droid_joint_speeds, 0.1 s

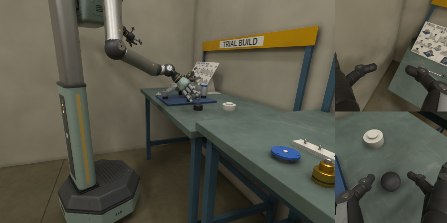R joints -16 19 -8 92 43 -44 120, 446 -496 861, 46 -60 -65, -79 -61 1, 67, tips 0 -44 145, 23 100 131, 0 41 147, -23 102 129. L joints 45 84 -58 122 -24 -39 -167, 613 398 1202, 85 4 -53, 5 -100 0, 54, tips 0 37 133, 23 -102 129, 0 -35 135, -23 -101 131. Torso joints 932. Base. Camera -411 -1226 1088, 63 73 -28, 76 -65 1

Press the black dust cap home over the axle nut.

[0.01, -0.03, 0.01, -0.10, -0.05, 0.08, 0.05, 0.46, 0.000, 0.000, 0.000, 0.000, 0.000, 0.000, 0.000, 0.000, 0.000, 0.000, 0.000, 0.000, 0.00, 0.00, 0.00, 0.00, 0.00, 0.00, 0.00, 0.57, 0.000, 0.000, 0.000, 0.000, 0.000, 0.000, 0.000, 0.000, 0.000, 0.000, 0.000, 0.000, 0.000, 0.000, 0.000, 0.00]
